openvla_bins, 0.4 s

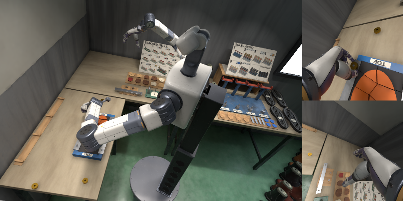R -141 -406 1329, -16 72 68, -89 -41 22, 96, tips 15 -12 123, 21 106 124, 4 106 125, -13 107 122, -28 104 102. L -422 95 1293, -16 71 68, 66 59 -46, 20, tips 14 -23 124, 16 -70 125, 7 -45 70, -10 -42 63, -22 -41 56. Camera 1066, 16 -72 -68

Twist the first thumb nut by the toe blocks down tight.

128 128 128 128 128 128 255 128 128 128 128 128 128 128 128 128 128 128 128 128 128 128 128 128 128 128 128 128 0 126 118 126 130 138 126 128 128 128 128 128 128 128 128 128
